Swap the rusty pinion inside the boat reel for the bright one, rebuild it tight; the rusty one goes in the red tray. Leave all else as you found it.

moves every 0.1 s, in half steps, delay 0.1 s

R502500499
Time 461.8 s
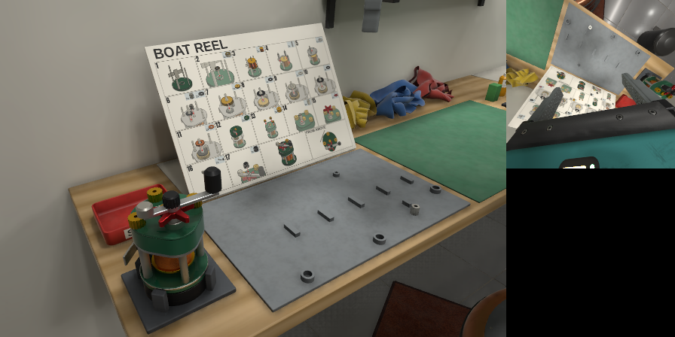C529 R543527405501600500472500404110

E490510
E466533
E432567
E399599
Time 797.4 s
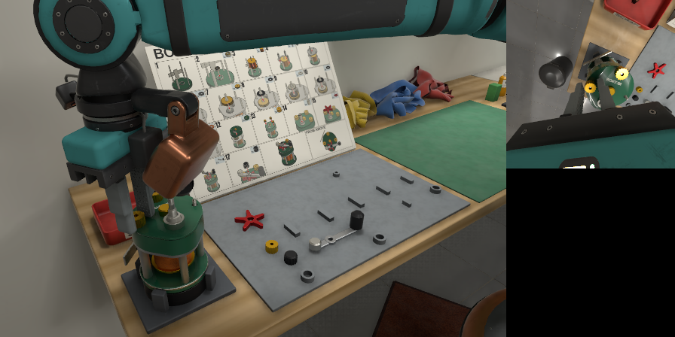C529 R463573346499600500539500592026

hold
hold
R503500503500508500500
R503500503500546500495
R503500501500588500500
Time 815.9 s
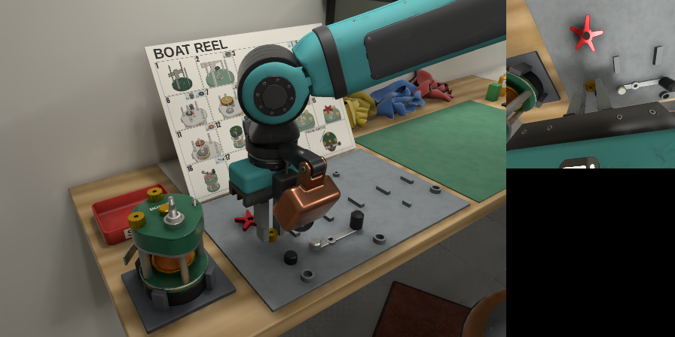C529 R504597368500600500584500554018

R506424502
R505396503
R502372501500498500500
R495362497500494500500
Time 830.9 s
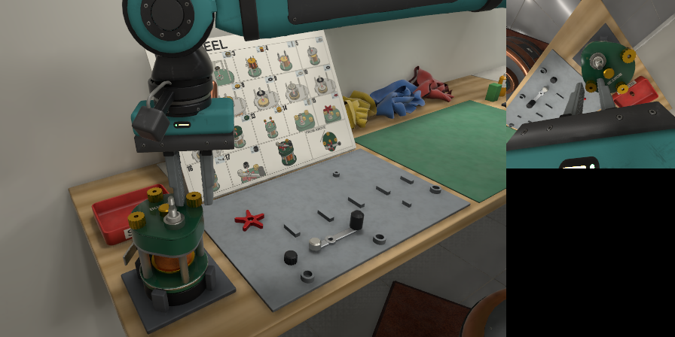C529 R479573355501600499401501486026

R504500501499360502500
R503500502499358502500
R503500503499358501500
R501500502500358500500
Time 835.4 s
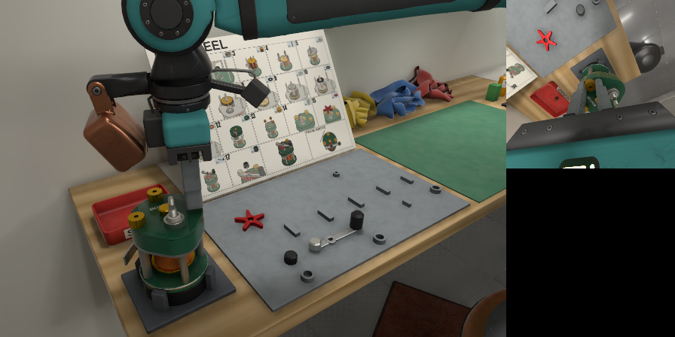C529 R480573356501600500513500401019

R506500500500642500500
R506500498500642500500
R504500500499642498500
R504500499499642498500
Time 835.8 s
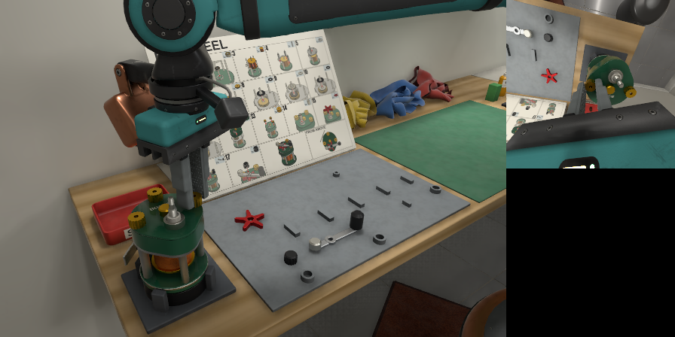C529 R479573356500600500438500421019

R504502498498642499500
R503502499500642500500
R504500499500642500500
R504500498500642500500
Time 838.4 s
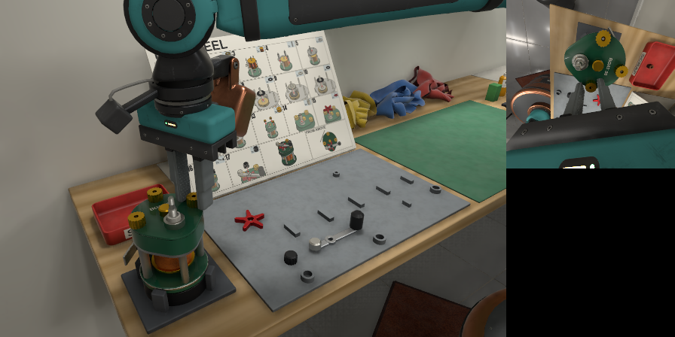C529 R479573356500600499410500544026

R502500501500360500500
R502498502500360500500
R502500500500358500500
R504500499500358500500
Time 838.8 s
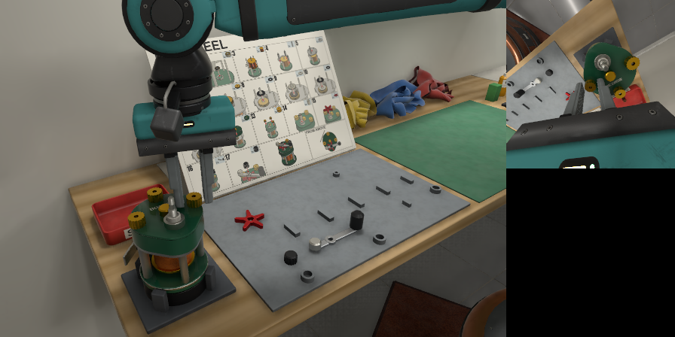C529 R479573356501600500410501457026

R504500500500358500500
R504500501499360501500
R503500500498360501500
R503500501498360501500
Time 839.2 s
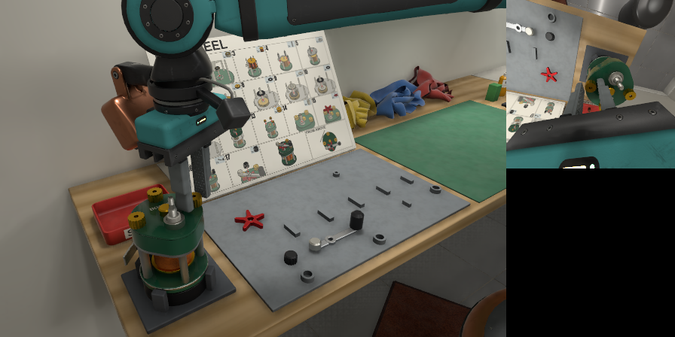C529 R480573356501600500459501409026

R502500501500360500500
R504500502500360500500
R504498503500360500500
R503498503500358500500
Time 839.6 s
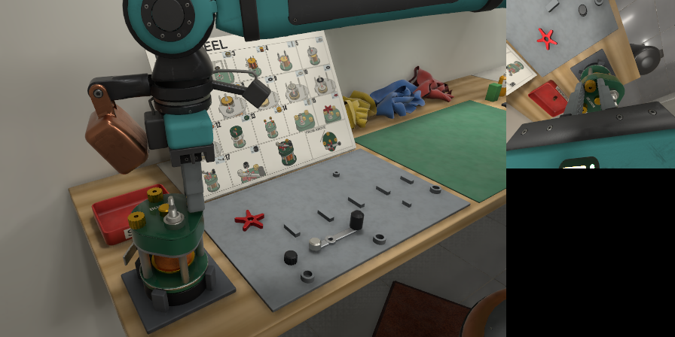C529 R480573356501600501536501407026

R502498501500358500500
R501500501499358499500
R501500502499360498500
R501500502499360498500
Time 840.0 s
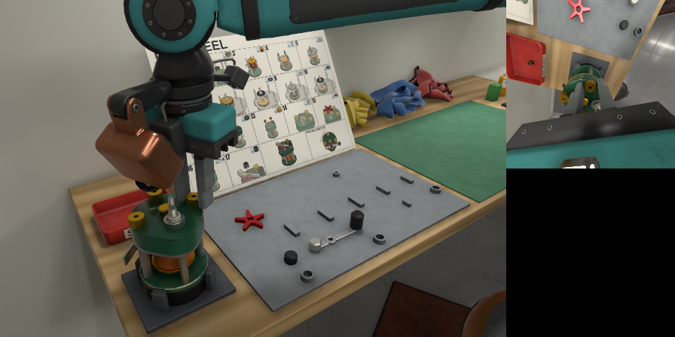C529 R480573356500600501596500471026

R502500502500360500500
R504502502500360500500
R504502503500360500500
R504502502500360500500
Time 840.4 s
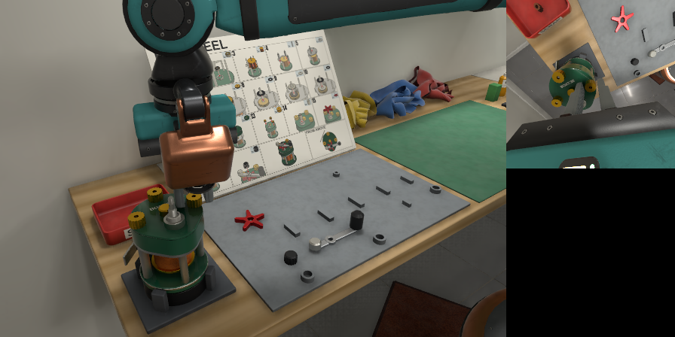C529 R479573357500600501588500548026

R502500501500382500500
R503500500500424500500
hold
hold
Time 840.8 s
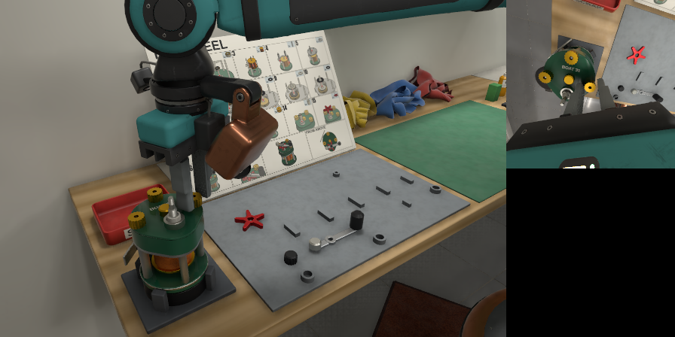C529 R479573357499600500547500588026

hold
hold
R501500502500500500489
hold
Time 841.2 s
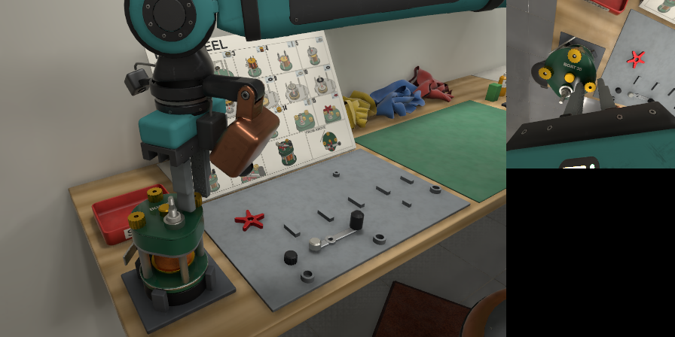C529 R479573356499600500542500591020

hold
hold
R504500503500508500495
R504500503500546500500
R504500503500588500500
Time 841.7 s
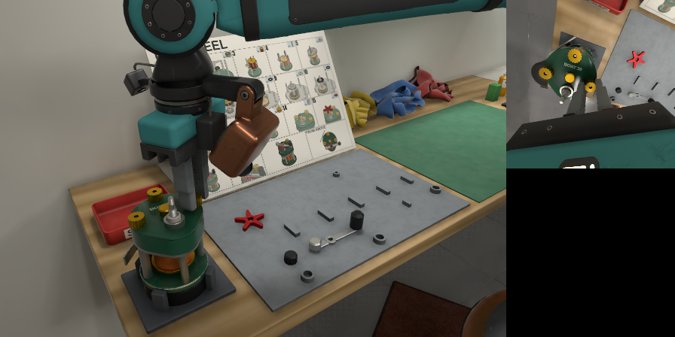C529 R479573356499600500544500590019

R504500503500620500500
R504498502500636500500
R504498501500640500500
R503498502500642500500
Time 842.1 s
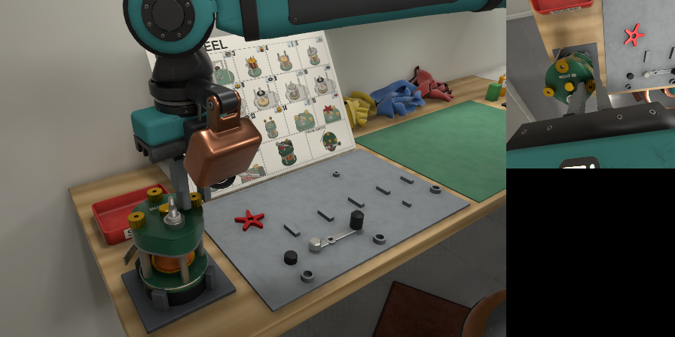C529 R479573356500600500585500553019

R503498503500642500500
R504498503500642500500
R504498502500642500500
R503498503500642500500
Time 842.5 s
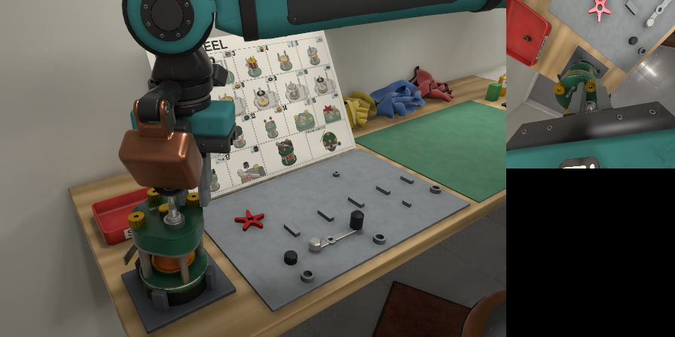C529 R480573356500600500594500467019

R504498503500642500500
R504498502500642500500
R504500501501644501500
R503500502502644501500
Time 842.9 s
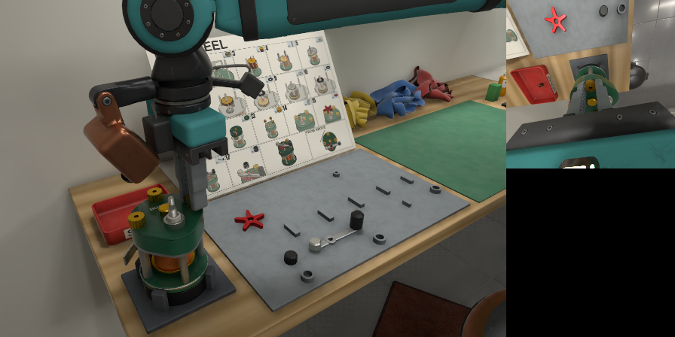C529 R480573356501600500542500409019

R504500501500642500500
R504500501500642500500
R504500502500642500500
R504500501500642500500
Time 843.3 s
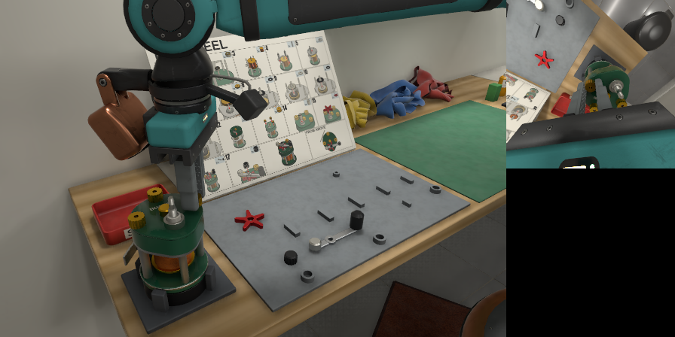C529 R480573356500600500474500404019

R505500502500642500500
R506500501500642500500
R504500501500642500500
R504500500500642500500
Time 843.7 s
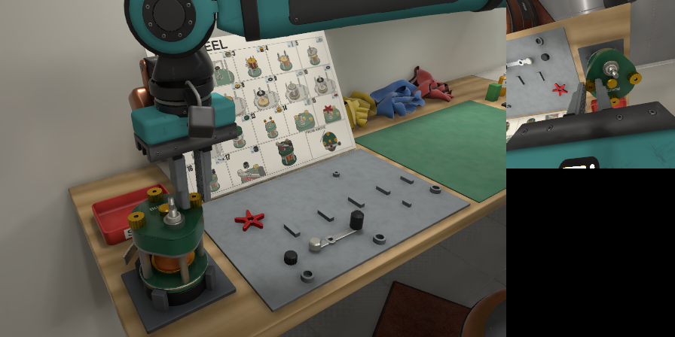C529 R479573356500600500408500461019

R504500499500642500500
R504500498500642500500
R504500500500642500500
R504500499498634501500
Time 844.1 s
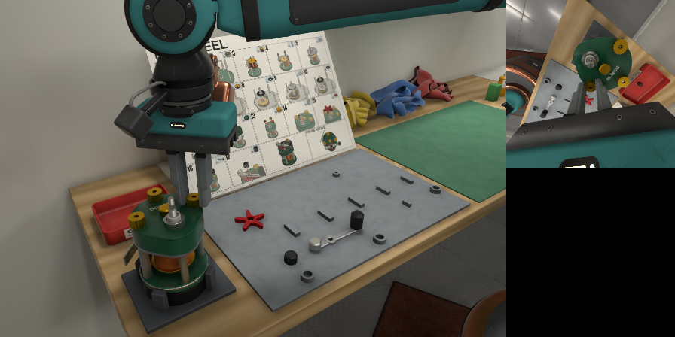C529 R479573356500600500404500529019

R504498500497598499500
R504498499499556498500
hold
hold
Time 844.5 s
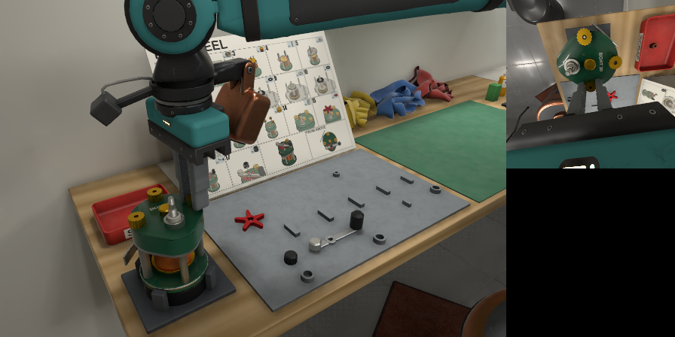C529 R479573356500600500438500578019

hold
hold
R503498500500500500514
R503498500500500500507
